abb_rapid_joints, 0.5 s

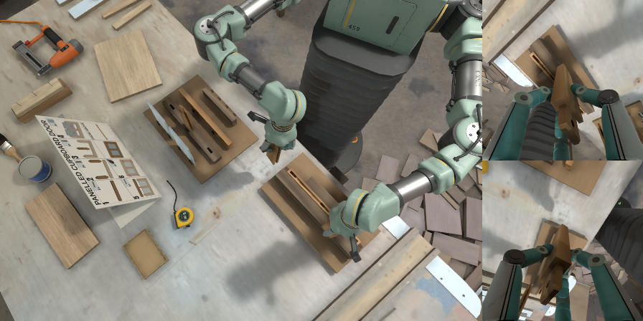R joints 90 28 -89 103 -128 111 68, 493 -105 277, 2 -2 -100, -87 50 -3, 12, tips 0 -25 147, 6 5 144, -8 5 144. L joints 93 17 -96 55 -119 107 -26, 639 152 274, -2 1 -100, 87 -50 -2, 14, tips 0 22 147, 9 -8 143, -7 -8 143. Torso joints 487. Base. Camera 854 -6 1157, -28 -19 -94, -45 89 -4
T_ROB_R: MoveAbsJ [89.7,28.2,-88.9,102.7,-128.1,111.5,68.0], vmax, fine, tool0;
T_ROB_R: g_MoveTo 11.9;
T_ROB_R: Set_thumb [0.0,-24.7,146.7];
T_ROB_R: Set_index [5.5,5.4,144.2];
T_ROB_R: Set_middle [-7.7,5.2,143.7];
T_ROB_L: MoveAbsJ [92.7,16.9,-96.0,55.2,-119.3,107.0,-25.9], vmax, fine, tool0;
T_ROB_L: g_MoveTo 13.9;
T_ROB_L: Set_thumb [0.0,22.2,146.8];
T_ROB_L: Set_index [9.3,-7.8,142.6];
T_ROB_L: Set_middle [-7.0,-7.9,143.0];
Set_torso [487.2];
Set_base [0.0,0.0,0.0];

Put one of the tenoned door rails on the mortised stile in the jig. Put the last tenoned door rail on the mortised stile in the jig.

T_ROB_R: MoveAbsJ [89.6,28.7,-88.9,102.6,-128.0,111.2,67.6], vmax, fine, tool0;
T_ROB_R: g_MoveTo 0.0;
T_ROB_R: Set_thumb [0.0,-1.9,135.7];
T_ROB_R: Set_index [2.5,-9.7,138.2];
T_ROB_R: Set_middle [-6.5,-7.8,139.5];
T_ROB_L: MoveAbsJ [92.7,16.1,-96.2,54.3,-119.3,107.1,-26.1], vmax, fine, tool0;
T_ROB_L: g_MoveTo 0.0;
T_ROB_L: Set_thumb [0.0,0.2,135.8];
T_ROB_L: Set_index [9.5,4.8,139.0];
T_ROB_L: Set_middle [-8.0,7.0,139.1];
Set_base [-6.4,26.7,7.0];
